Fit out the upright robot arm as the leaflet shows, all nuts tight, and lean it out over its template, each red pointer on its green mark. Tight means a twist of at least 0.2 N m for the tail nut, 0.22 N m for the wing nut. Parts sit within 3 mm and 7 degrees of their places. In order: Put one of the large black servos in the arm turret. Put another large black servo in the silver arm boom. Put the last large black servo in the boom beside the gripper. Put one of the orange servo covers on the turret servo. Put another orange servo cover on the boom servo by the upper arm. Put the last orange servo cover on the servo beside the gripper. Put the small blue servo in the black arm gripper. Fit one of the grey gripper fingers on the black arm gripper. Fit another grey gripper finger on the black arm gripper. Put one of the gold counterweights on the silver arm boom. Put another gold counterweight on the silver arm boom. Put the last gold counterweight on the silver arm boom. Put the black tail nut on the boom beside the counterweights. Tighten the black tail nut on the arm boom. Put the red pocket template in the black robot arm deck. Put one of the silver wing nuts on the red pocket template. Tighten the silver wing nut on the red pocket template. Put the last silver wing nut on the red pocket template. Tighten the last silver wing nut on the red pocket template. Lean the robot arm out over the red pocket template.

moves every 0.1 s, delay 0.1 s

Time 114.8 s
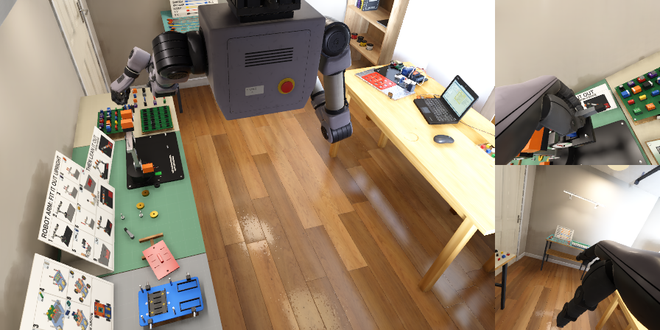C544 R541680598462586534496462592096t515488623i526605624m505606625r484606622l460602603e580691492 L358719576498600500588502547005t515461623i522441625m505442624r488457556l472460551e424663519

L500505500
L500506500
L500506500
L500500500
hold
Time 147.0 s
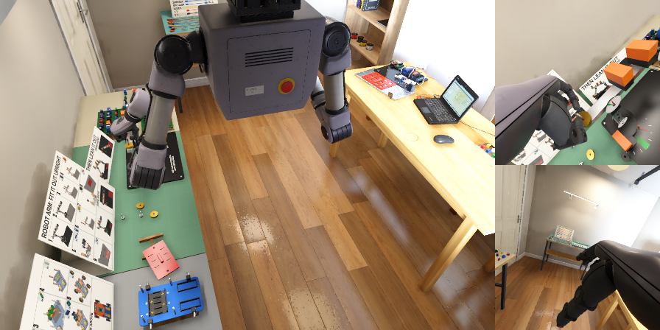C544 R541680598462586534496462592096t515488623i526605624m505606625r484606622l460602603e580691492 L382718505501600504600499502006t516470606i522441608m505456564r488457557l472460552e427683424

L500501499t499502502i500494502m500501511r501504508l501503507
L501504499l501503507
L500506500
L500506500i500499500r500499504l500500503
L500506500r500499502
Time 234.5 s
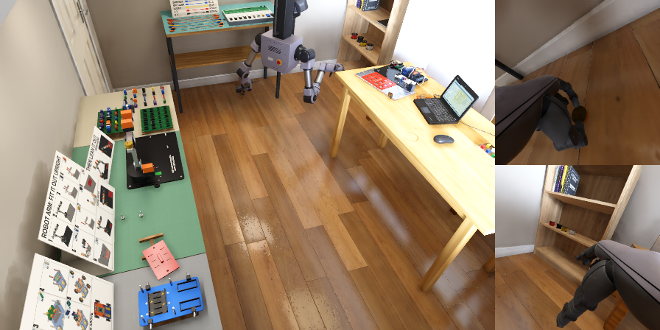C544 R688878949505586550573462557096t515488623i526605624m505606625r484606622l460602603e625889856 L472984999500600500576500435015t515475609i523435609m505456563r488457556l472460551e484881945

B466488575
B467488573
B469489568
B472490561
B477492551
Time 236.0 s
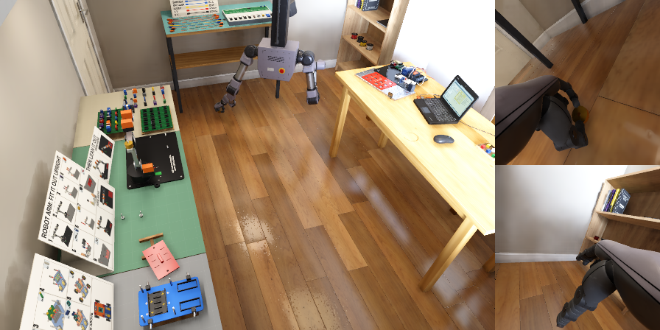C544 R650877960485586548544462581096t515488623i526605624m505606625r484606622l460602603e630888851 L424984936500600500596500471015t516475609i523435610m505456563r488457556l472460551e464881873

B453499519
B446499521
Lt501493497 B441498523
B437498525
B434498527
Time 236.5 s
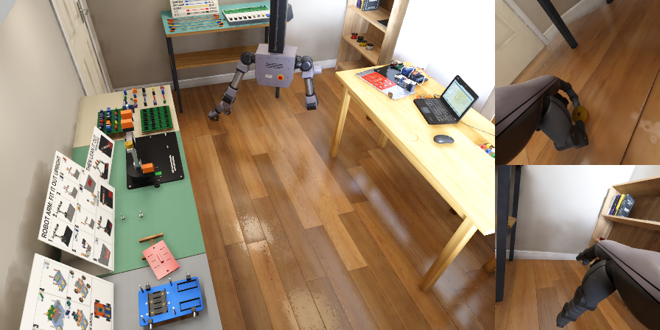C544 R636877940481586547537462585096t515488623i526605624m505606625r484606622l460602603e625888830 L413984899500600500598500479015t516475609i523435610m505456563r488457556l472460551e458881840

B432498527
B428498528
B427498528
B426497529
B427497529
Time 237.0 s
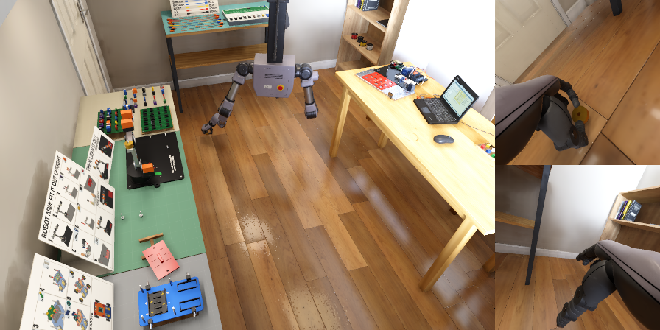C544 R620877911476586545528462588096t515488623i526605624m505606625r484606622l460602603e621888801 L403984847500600500599500489015t516475609i523435610m505456563r488457556l472460551e454881794

B429498529
B430498528
B433498526
B435498525
B440498524
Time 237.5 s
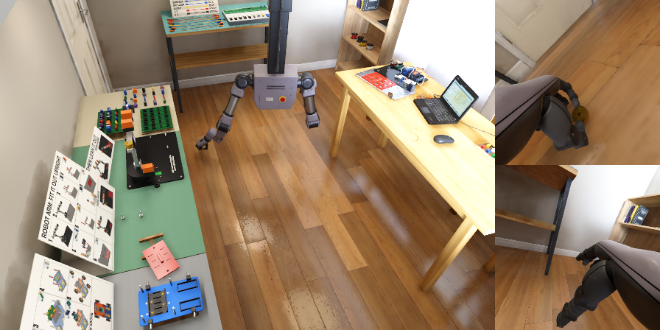C544 R608878880472586542519462590096t515488623i526605624m505606625r484606622l460602603e619888771 L398984794500600500600500499015t516475609i523435610m505456563r488457556l472460551e455881747

B445499522
B451499519
B456499517
B463499515
B469499513
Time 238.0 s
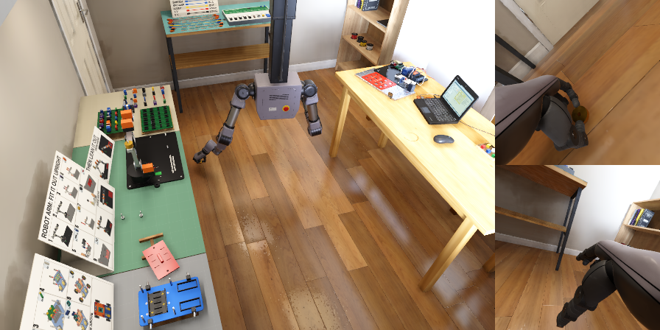C544 R601878857469586540512462592096t515488623i526605624m505606625r484606622l460602603e621888749 L399984755500600500600500507015t516475609i523435610m505456563r488457556l472460551e458881711

B475500510
B483500507
B491500503
B496500501
B495500500
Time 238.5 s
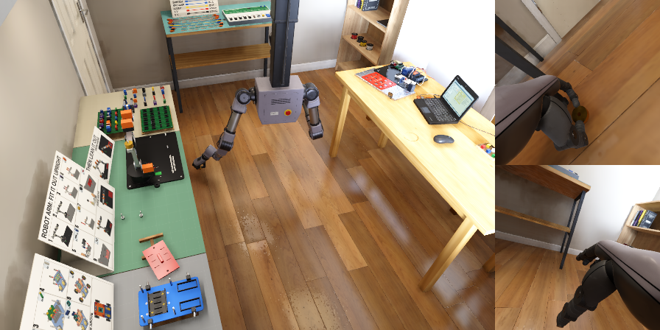C544 R599878849468586539510462592096t515488623i526605624m505606625r484606622l460602603e622888739 L399984741500600500600500509015t516475609i523435610m505456563r488457556l472460551e460881697

B491499501
B484499501
B478499502
B472498502
B467497503
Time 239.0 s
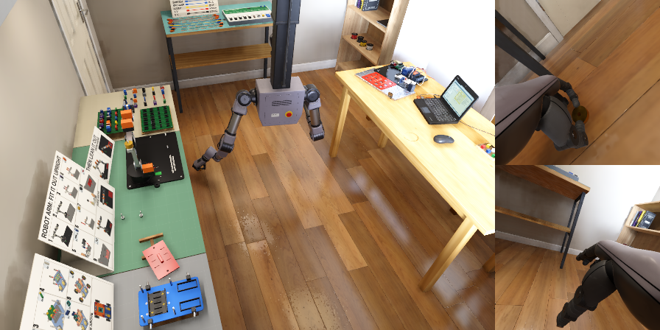C544 R600877843467586539509462592096t515488623i526605624m505606625r484606622l460602603e623888734 L401984735500600500600500510015t516475609i523435610m505456563r488457556l472460551e462881691

B462497503
B458497503
B452497504
B449497504
B445497504
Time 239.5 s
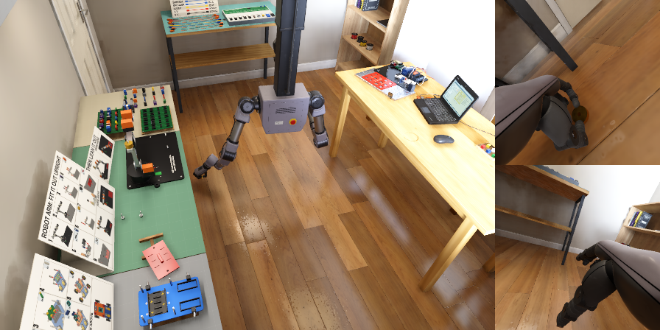C544 R603877822467586539508462592096t515488623i526605624m505606625r484606622l460602603e627888714 L405984711500600500599500511015t516475609i523435610m505456563r488457556l472460551e467881669

B440496504
B437495505
B434495505
B433495505
B429495506
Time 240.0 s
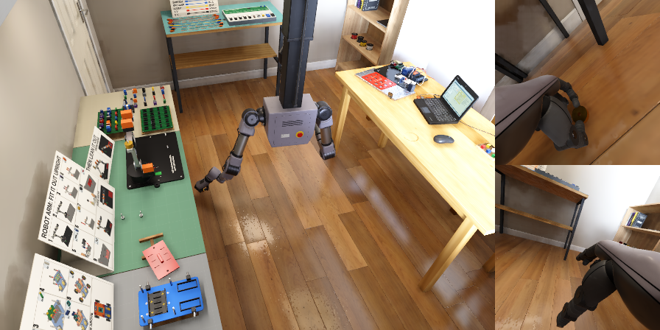C544 R608878790466586538507462592096t515488623i526605624m505606625r484606622l460602603e634888684 L413984676500600500599500513015t516475609i523435610m505456563r488457556l472460551e474881637

B427495506
B425495506
B425495506
B425495506
B426495505
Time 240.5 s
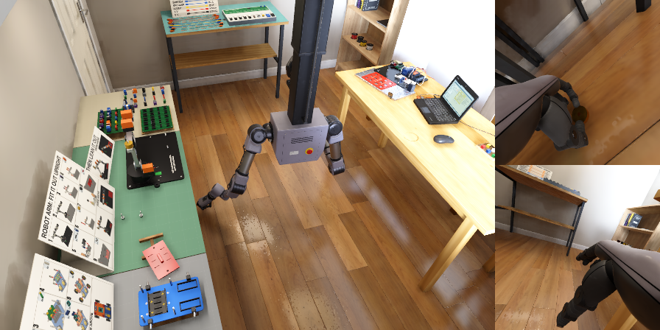C544 R615878753465586537505462592096t515488623i526605624m505606625r484606622l460602603e643888648 L422984634500600500599500515015t516475609i523435610m505456563r488457556l472460551e484881597

B425495505
B425494506
B426494506
B428495506
B429495505
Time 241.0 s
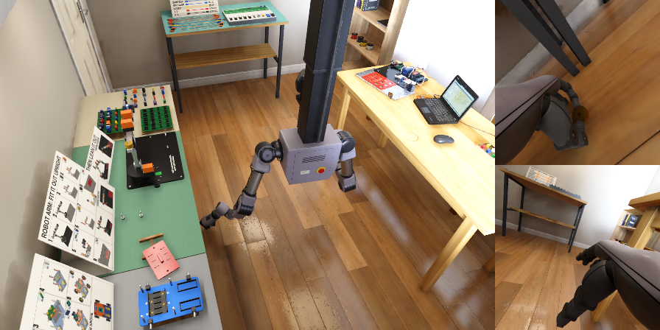C544 R623878715465586537503462592096t515488623i526605624m505606625r484606622l460602603e653888611 L432984593500600500599500517015t516475609i523435610m505456563r488457556l472460551e495881557

B433495505
B436496505
B438496505
B442496505
B446496504
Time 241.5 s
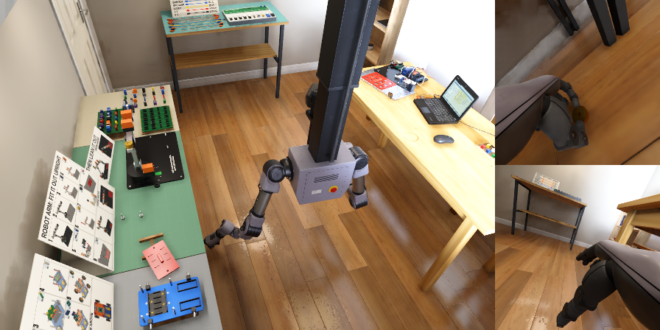C544 R630878683464586536501462592096t515488623i526605624m505606625r484606622l460602603e663888578 L442984557500600500598500519015t516475609i523435610m505456563r488457556l472460551e506881521

B450497504
B455497503
B460497503
B464497503
B470498503
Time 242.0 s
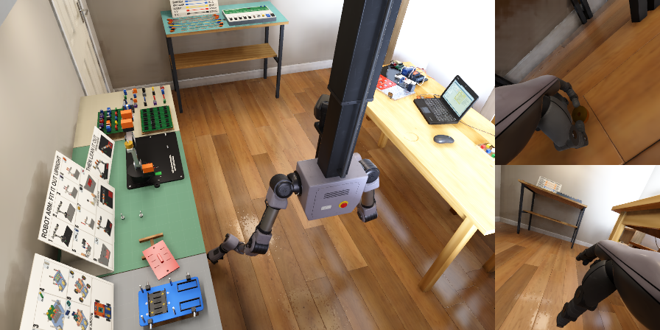C544 R636878659464586535500462592096t515488623i526605624m505606625r484606622l460602603e670888554 L449984531500600500598500520015t516475609i523435610m505456563r488457556l472460551e514881495

B475499502
B480499501
B486499501
B492499501
hold
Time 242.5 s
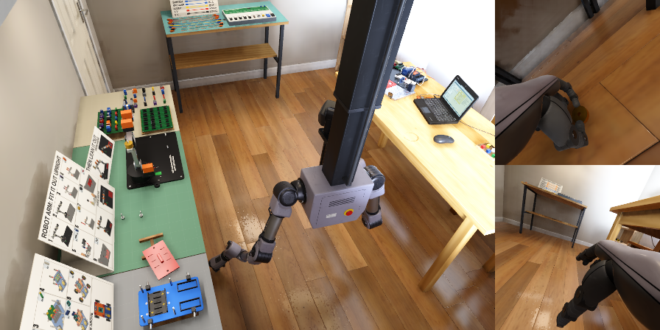C544 R639878649463586535499462592096t515488623i526605624m505606625r484606622l460602603e674888543 L453984519500600500598500521015t516475609i523435610m505456563r488457556l472460551e518881482

hold
hold
hold
Lt501493497i500506498
hold
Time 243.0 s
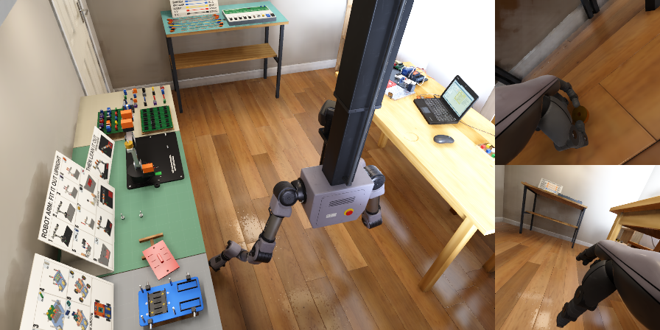C544 R638877650463586535499462592096t515488623i526605624m505606625r484606622l460602603e674888543 L452984520500600500598500521015t516475609i523435610m505456563r488457556l472460551e519881482

hold
hold
Lt501494497
hold
hold
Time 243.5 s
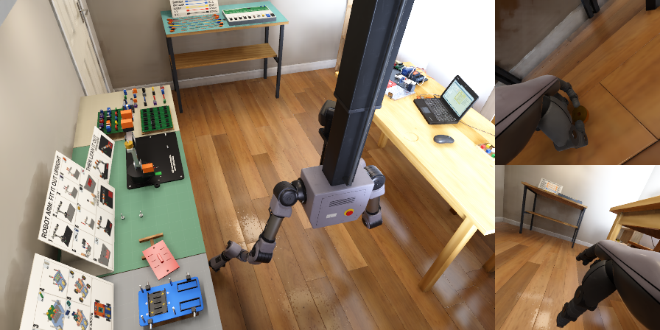C544 R639877650463586535499462592096t515488623i526605624m505606625r484606622l460602603e674888542 L453984520500600500598500521014t516475608i523435610m505456563r488457556l472460551e519881482

L503497502
L507494507500501500500
L512489513
L517486517500502500500
L522481521500502500500
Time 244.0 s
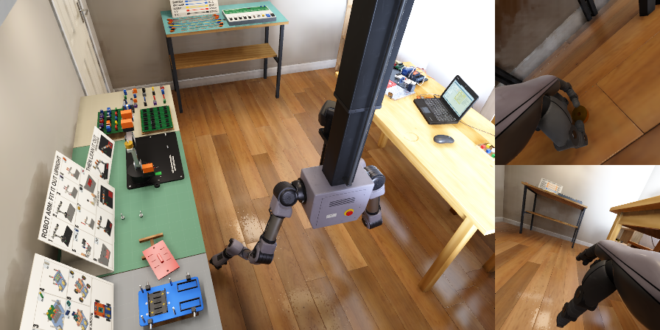C544 R639878649463586535499462592096t515488623i526605624m505606625r484606622l460602603e674888542 L456981524500600500598500520014t515474608i523435610m505456563r488457556l472460551e520881480

L526476525500503500500
L527469528500503500500
L526466527500503500500
L522460526500504500500
L517457523500504499500
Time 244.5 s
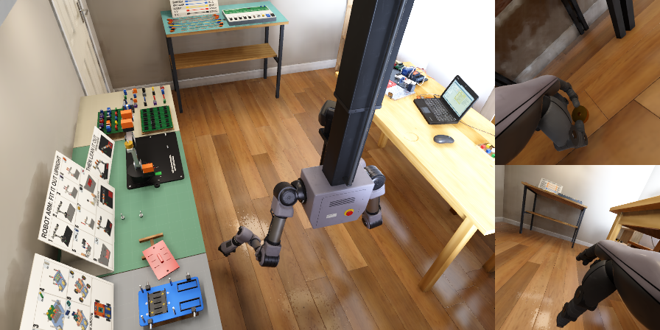C544 R639877649463586535499462592096t515488623i526605624m505606625r484606622l460602603e674888542 L469965537499600500599501514014t515474608i523435610m505456563r488457556l472460551e527880475

L512454520500504499500
L507453517500503500500
L504451516500503500500
L503450515500503500500
L502449516500504500500
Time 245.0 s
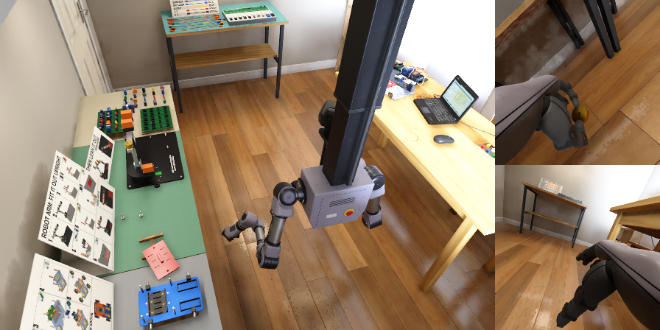C544 R639878649463586535499462592096t515488623i526605624m505606625r484606622l460602603e674888542 L475940547500600500600500508014t515474608i523435610m505456563r488457556l472460551e526878472

L502449516500504499500
L501453515499503499500
L501457513499502500500
L502462512500502500500
L502467510500502500500
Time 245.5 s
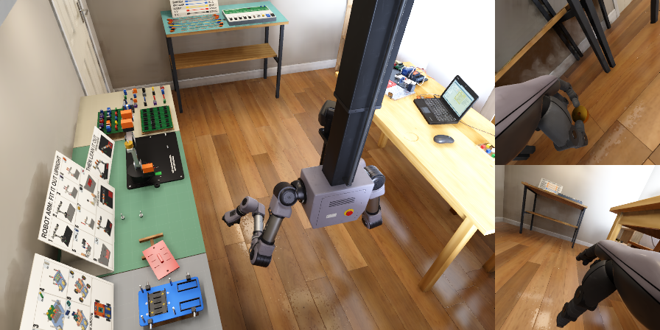C544 R638878649463586535499462592096t515488623i526605624m505606625r484606622l460602603e674888542 L476915554500600500600500503014t515474608i523435610m505456563r488457556l472460551e517876474

L502472508500502500500
L501477508500502500500
L500482506
L500485504
L500491502
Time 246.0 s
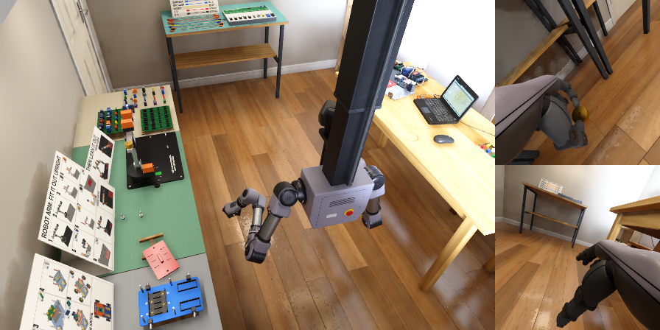C544 R639877649463586535499462592096t515488623i526605624m505606625r484606622l460602603e674888542 L476902558500600500600500499014t515474608i523435610m505456563r488457556l472460551e510876479

L500497501
hold
hold
L500500500500501500500
R500499500 L500499500
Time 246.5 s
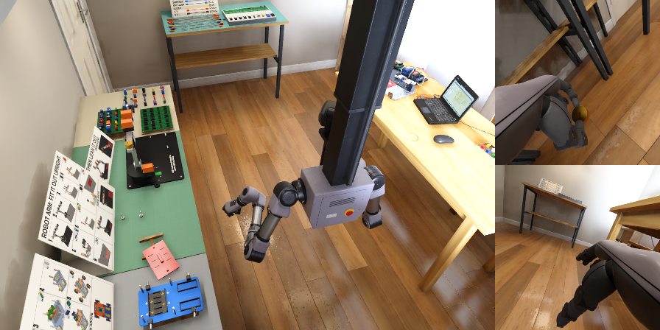C544 R639877649463586535499462592096t515488623i526605624m505606625r484606622l460602603e674888542 L476900559500600500600500499014t515474608i523435610m505456563r488457556l472460551e509876480

R500496500e500496500 L500496500e500497501
R500493500e500493500 L500493500e501493501
R500490500e499489499 L500489500e501489501
R500487500e499486499 L500486500e500486501
R500483500e500482500 L500483500e500483501
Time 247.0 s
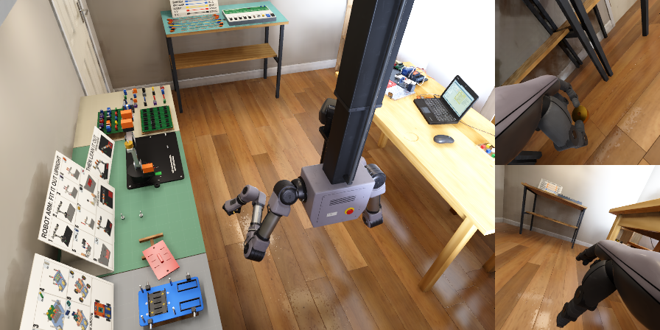C544 R639874649463586535499462592096t515488623i526605624m505606625r484606622l460602603e674886543 L476897559500600500600500499014t515474608i523435610m505456563r488457556l472460551e509873480

R500481500e500481500 L500481500e500481501
R500477500e500479502 L500477500e498479501
R500474500e500479503 L500474500e495477501
R500475501e500479503 L500475500e496477501
R499479500e500479501 L499478500t501495498e499479501
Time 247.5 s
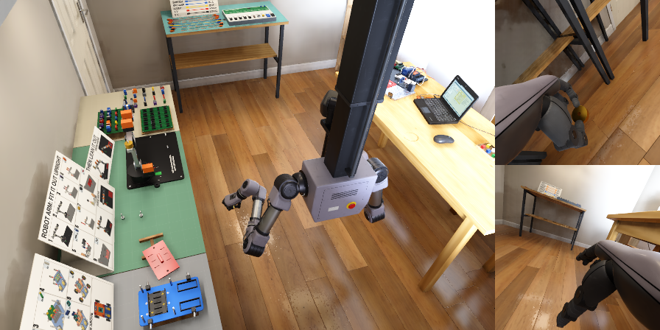C544 R639862649463586535499462592096t515488623i526605624m505606625r484606622l460602603e674875543 L476885559500600500600500499014t515474608i523435610m505456563r488457556l472460551e508863480

R500479500e500479500 L500479500e499479501
R500479500e500479500 L500479500e500479501
R500480500e500479500 L500480500e500480501
R500480500e500479499 L500480500e501480500
R500480500e500479499 L500480500e500480500
